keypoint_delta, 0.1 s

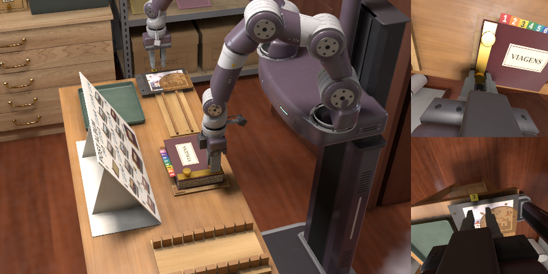R -155 1204 1909, 0 100 -1, 96 0 28, 28. L 43 1192 1344, 1 100 0, -27 0 96, 23. Base. Camera 2129, 1 63 78, 100 -2 0

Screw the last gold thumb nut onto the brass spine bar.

R500500500500500500500500500 L501503501501499492497499506 B500500500
